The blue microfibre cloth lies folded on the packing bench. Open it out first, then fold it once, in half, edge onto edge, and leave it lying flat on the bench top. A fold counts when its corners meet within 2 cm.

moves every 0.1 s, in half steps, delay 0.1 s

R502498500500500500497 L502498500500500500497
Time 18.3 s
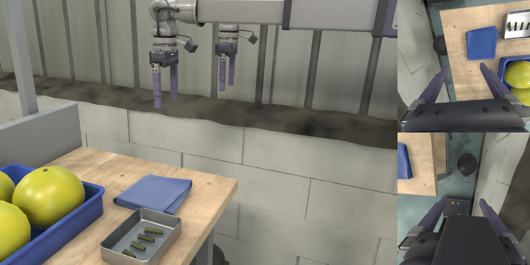C521 R524564530500600500540500591080e549502522 L478564477500600500459500409080e501502467

R495498483498492502500 L500498488504492499500
R483498458494482503491 L499496468510482496491
R468496426489466506500 L497496442517468493500
R453496398485454510495 L496494422522454488487
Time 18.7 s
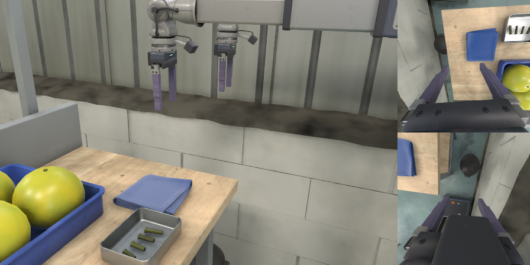C521 R522564525499600497533503594071e548502520 L478564473501600504467504406074e501502463

R447494383484448515500 L494490412524446484500
R446492377484446515495 L495486408523444482495
R446490379486446516500 L495482408523446480500
R446488379487446518494 L495480408523448478494
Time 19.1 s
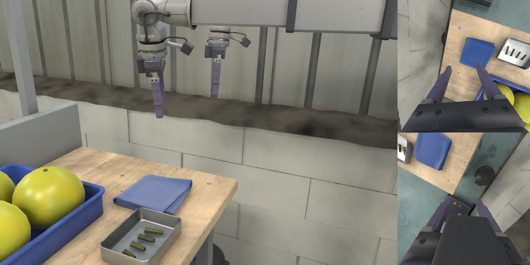C521 R512564502493599486497514599061e542502508 L476563456507597522504522402060e497502440

R448488379485446521500 L494478408522448474500
R446486379485446523494 L494474408522448470495
R446484379488446524500 L494470408519450469500
R447482381490448526495 L496468410519452467494
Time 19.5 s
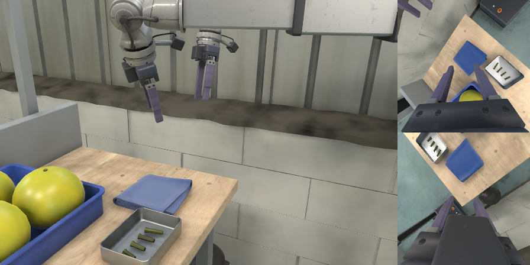C521 R501562478487596473459519589049e535502494 L475559437513591540542532415049e493502414

R447480381490448528500 L496464410519452465500
R449480381491450530495 L496464410518454463495
R446478379491450532500 L494460410516454461500
R446476379491450532497 L494458410516456459500
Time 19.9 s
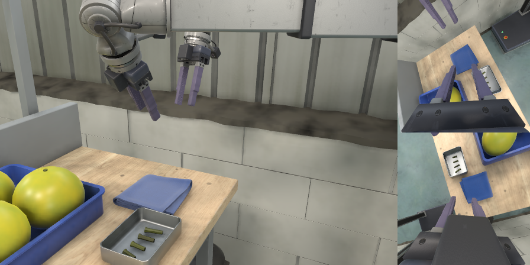C521 R490559453481590462427513567039e528502480 L474552419518580557574526438038e488502389

R453476396492458528500 L496460422514464463500
R467482422494468523500 L499468441511474470500
R483486456496482515500 L501478467507486481500
R495492483 L502488488503494491497
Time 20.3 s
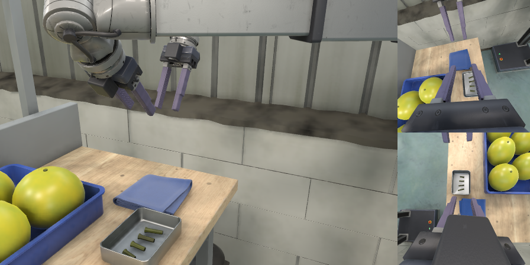C521 R481555434477585453411501545036e521502467 L473546405522570568591511459038e484502369

R500494498 L502494500
hold
hold
hold
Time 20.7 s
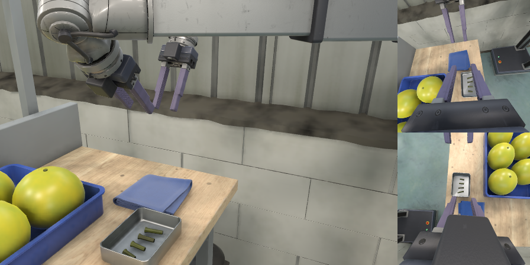C521 R481555433477585452410500544036e521502465 L472545404522569569591510461035e483502366

L502498502
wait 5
R505496503
hold
hold
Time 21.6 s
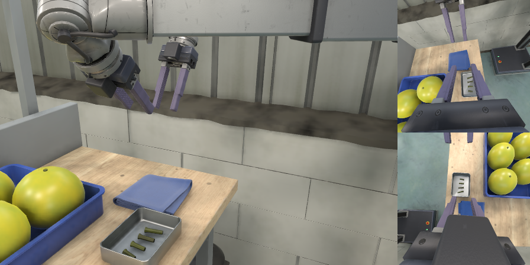C521 R481555433477584452410500544036e521502466 L472545404522569569591510460035e483502366

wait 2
R502502502 L502502502
R504510501e502514500 L502510502e500514500
R504522501e502526500 L502522502e500526500
R502532502e502536500 L502534502e500536500
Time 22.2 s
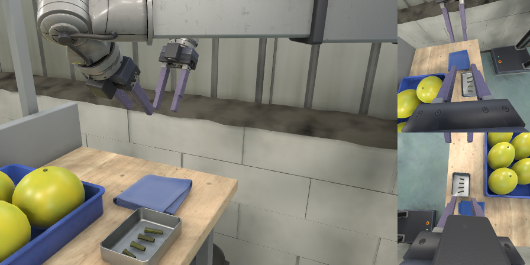C521 R481556433477585452410500544036e521503466 L472546404522569569591510460035e483503366

R502542502e500544500 L502544502e502544502
R502552502e498548498 L502552502e503548504
R502558502e497548494 L502558502e503548508
R502558502498498502500e497548494 L502558502e503548506
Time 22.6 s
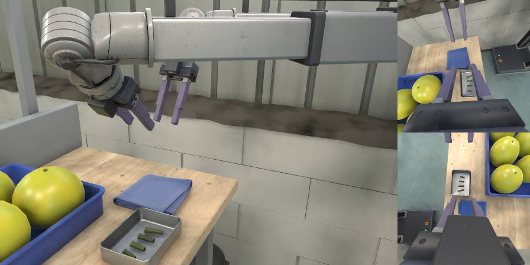C521 R481566433477585452410500544036e521513465 L472556404522570568591510460035e483513366

R502556502e497548496 L502556502e503548504
R503554504496500503500e500548500 L504552501e502548502
R502552502e500548500 L504550501e502548500
R502552502e500548500 L502550502e500548500
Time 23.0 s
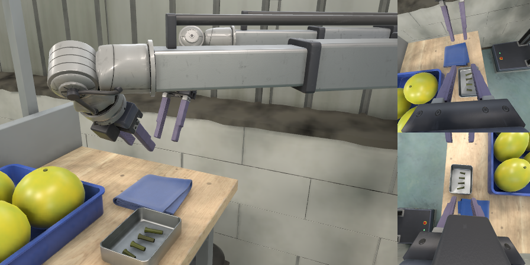C521 R481575433477585453410500543036e521521465 L472565404522570567591510460035e484521367

R502556502e498548498 L502554502e500548502
R502556502e498548498 L502554502e501548504
R502554502e498548498 L502554502e502548502
R502552502e500548500 L502552502e500548500
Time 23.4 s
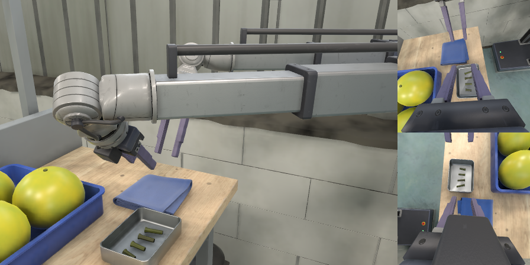C521 R481585433477586453410500544036e521531465 L473575404522570567591510460035e484531367

R502552502e500548502 L502550502e500548500
R502554502e498548500 L502552502e500548502
R502554502e498548498 L502552502e500548502
R502554502e498548498 L502552502e502548502
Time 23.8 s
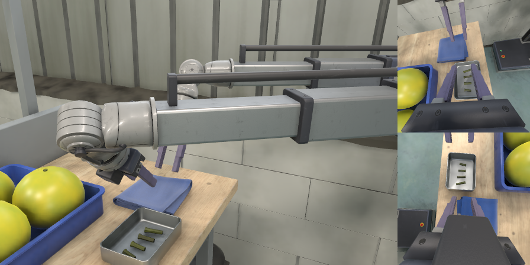C521 R481595433477585453410500544036e521541465 L472585404522570568591510460035e484541367

R502554502e498548498 L502552502e502548502
R502552502e498548500 L502552502e500548500
R502554502e498548500 L502552502e500548502
R502550502e500548502 L502548502e500548500
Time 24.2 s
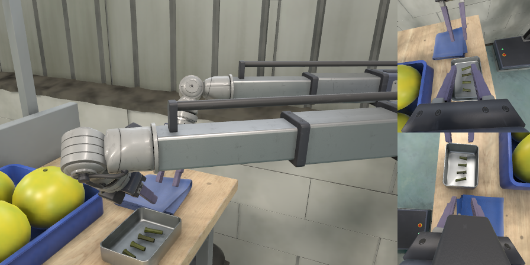C521 R481606433477585453410500544036e521553465 L473597404522570568591510460035e484553367

R502542502e501548506 L502542502e499548496
R500532502e503540506 L502530500e499540494
R500518502e501524504 L502518502e500524498
L502504502
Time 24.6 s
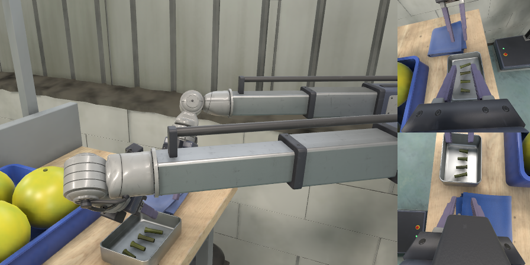C521 R481614433477584452410500544036e521560466 L473604404522569569591510460035e483560366

hold
hold
hold
R502498500
R495500497502498500500
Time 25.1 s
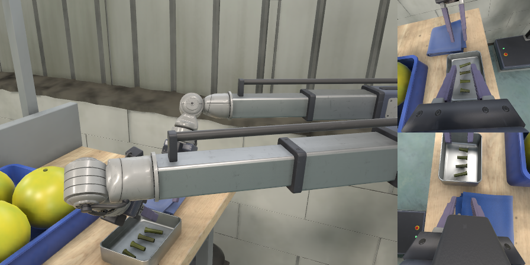C521 R481614433476584452410500544036e521561466 L473605404522569569591510460035e483561366

R489506492506496497500
R484516488515494494500
R486522490523494490500
R491520495521496491500
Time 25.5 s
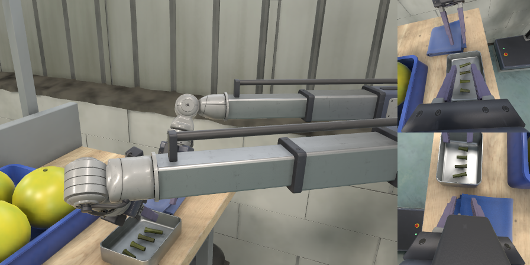C521 R479616432479587455409500542036e517561462 L473605404522569569591510460035e483561366

R498512500515500494500
R503504504510500496500
hold
R502498502
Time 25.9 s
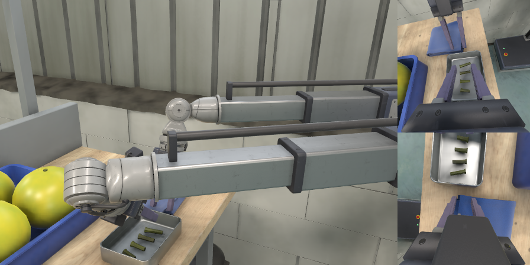C521 R478619431484592465408500540036e513561456 L473605404522569569591510460035e483561366

R502496500500500500464
hold
hold
hold
hold
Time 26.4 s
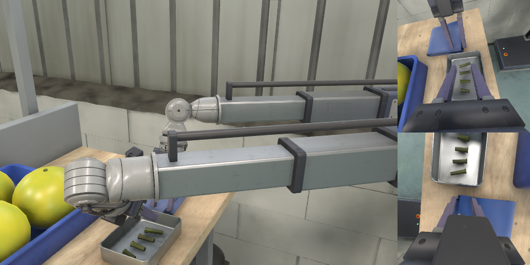C521 R478620431485593465408500540034e513561456 L473605404522569569591510460035e483561366

hold
hold
hold
hold
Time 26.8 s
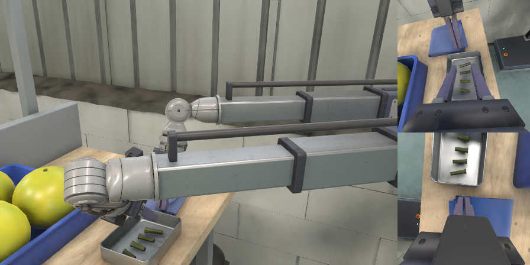C521 R478620431485593465408500540003e513561456 L473605404522569569591510460035e483561366

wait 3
R501490506490506502500 L503498504498498498500
R500480510480514503500 L505498505497498496500
R499468518470524503500 L506498511497496494500
R496462523466530501500 L509496517497496492500
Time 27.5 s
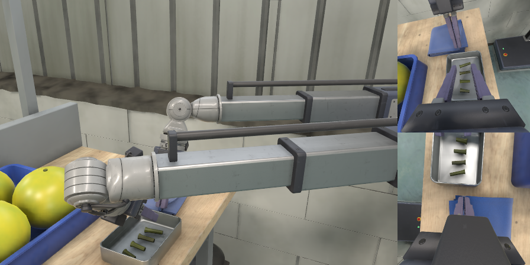C521 R478618431482590461410501544003e514561459 L473605404523569568592508461035e483561367

R492462528467536499500 L512498522497496492500
R489466534471540495500 L515498528497496492500
R488474538474544492500 L517502534495496497500
R487478543478546491500 L518504538494496499500
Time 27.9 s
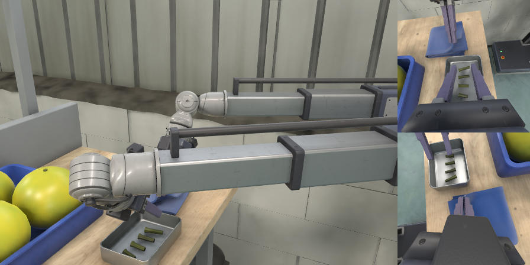C521 R476612437472580448423514562003e519561471 L474605408524570568593503464035e484561371

R485482545483548493500 L521508541492496501500
R483484547483550493500 L521512543490496502500
R483484547483548493500 L521514545488496502500
R483484547481548493500 L521514545488496502500
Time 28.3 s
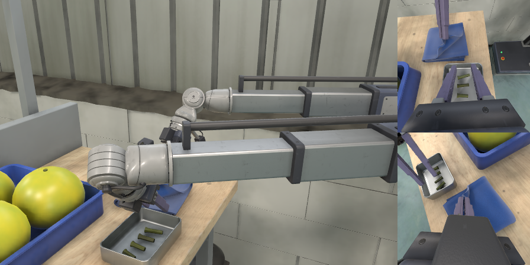C521 R472609445460575448447527581003e523561478 L478607416523573564594501466035e489561379

R483486543480548491500 L521514541488496502500
R484492539482546489500 L520514537488496504500
R486498537484546486500 L518514536488494504500
R486504537487548484500 L516516536486494504500
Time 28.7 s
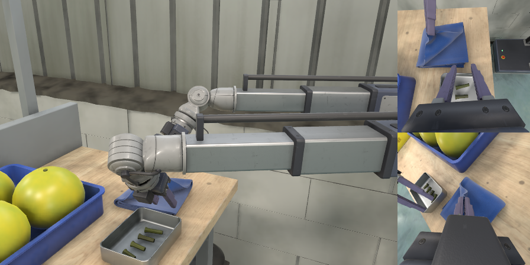C521 R469607454449572454478541588003e526561482 L482611424520578559595499469035e494561389

R485508535489550483500 L516516534485494504500
R485512531492548485500 L515516530485494504500
R490510524494538487500 L512512522489494506500
R492508515496528490500 L509508517490496504500
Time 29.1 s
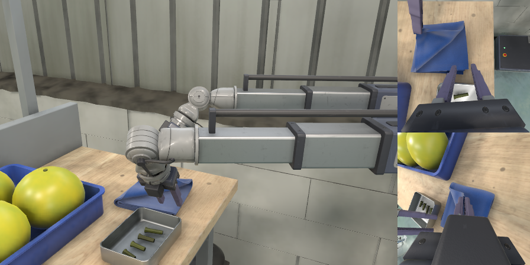C521 R465608460443575466511548587003e526561482 L484614430515584552596499473035e500561399

hold
R500500502500506498500
hold
hold
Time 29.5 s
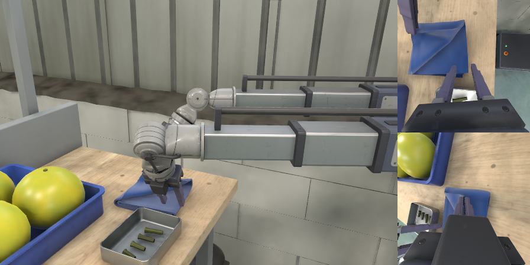C521 R464610462443577472525549584003e525561480 L485616433513586548597499475035e502561402

hold
L502504500494502503500
L502512500486506504500
L502520500477506508500
L502522500473504508500
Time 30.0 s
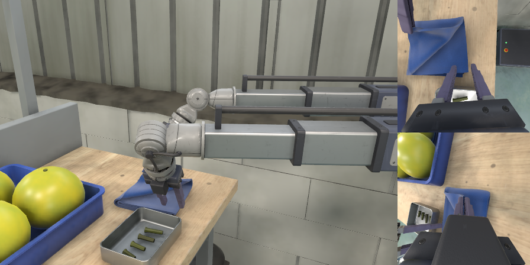C521 R464610462443577472525549584003e525561480 L485618432513589543596500472035e503561404

L502518500477500508500
L502510500483500505500
L502504500490500504500
hold
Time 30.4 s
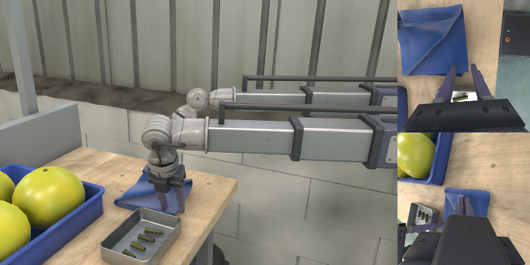C521 R464610462443577472524549584003e525561480 L485621432509595530596500471035e505561411

hold
L502496502500500500464
hold
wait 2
L500498500
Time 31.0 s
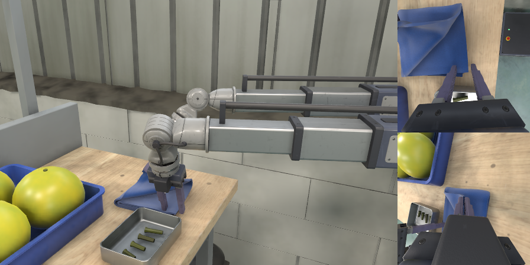C521 R464610462443577472524549584003e525561480 L485621432509595529596500471030e505561412

hold
hold
hold
hold
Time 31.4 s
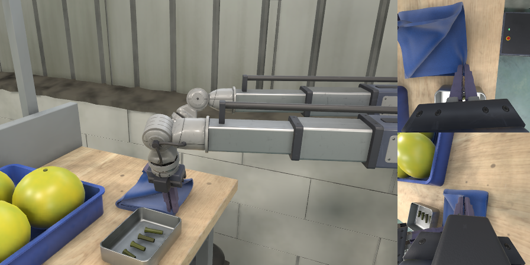C521 R464610462443577472524549584003e525561480 L485621432509595529596500471004e505561412

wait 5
L504496501
hold
hold
hold
R505488507492508503500 L502490502510500498500
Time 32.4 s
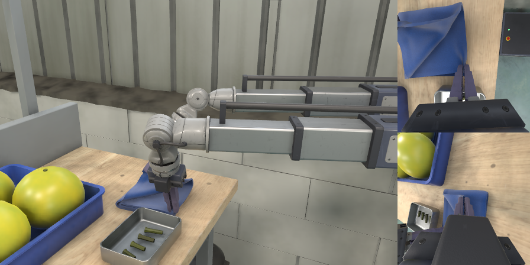C521 R464610462443577472524549584003e525561480 L486621432509595529596500471004e505561412

R510478513483514507500 L502478502524500498500
R517464520469522509500 L502464500538500500500
R524454523461526510500 L502450500547500501500
R533448529455528511500 L502440500551500502500
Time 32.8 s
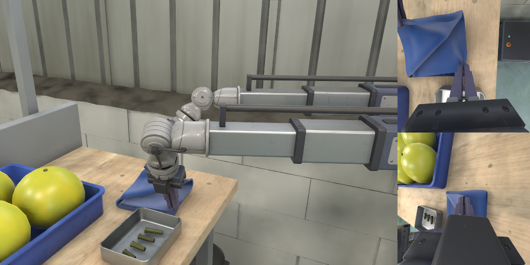C521 R466607464438572469529558576003e530561483 L485618432509590542596503472004e505561405

R537444531453528511500 L500432498551500504500
R541442530453526509500 L500430498548500509500
R543442532451524508500 L502428498546498509500
R554442532451520508500 L505426495544498511500
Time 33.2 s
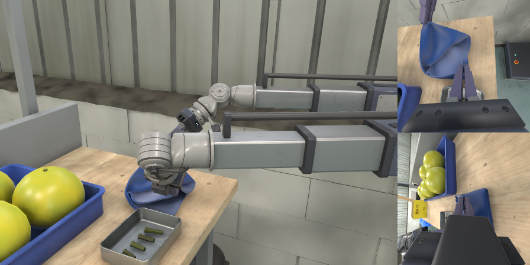C521 R472597470427556462536580548003e543561492 L485606432507571570596515475003e506561390

R562440535450518506500 L507424493543496513500
R574440535448516506500 L512424488541494516500
R582438534446514504500 L516422487539494516500
R588438529446512504500 L520420485537494518500
